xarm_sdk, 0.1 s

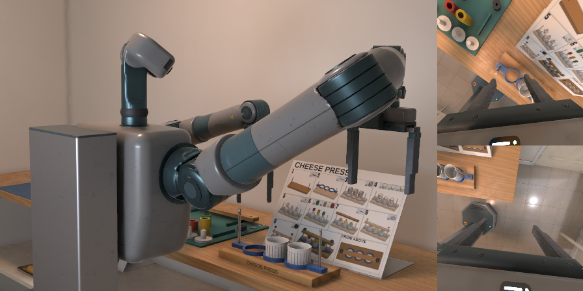R 352 -482 330, 0 0 -100, 0 -100 0, 128. L 527 45 181, 1 -1 -100, 75 -66 1, 79. Base. Camera -814 -1181 592, 69 71 -14, 72 -70 1
right.set_servo_cartesian([351.9, -481.9, 330.2, -179.8, 0.1, 0.0])
right.set_gripper_position(850)
left.set_servo_cartesian([526.9, 45.1, 181.4, 179.4, 0.1, 48.4])
left.set_gripper_position(525)
base.move(0.0, 0.0, 0.0)

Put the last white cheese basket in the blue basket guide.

right.set_servo_cartesian([351.8, -482.2, 330.2, -179.9, 0.1, 0.0])
left.set_servo_cartesian([536.5, 114.3, 193.8, 179.7, 0.1, 48.6])
left.set_gripper_position(542)
base.move(-0.1, -0.2, 0.0)
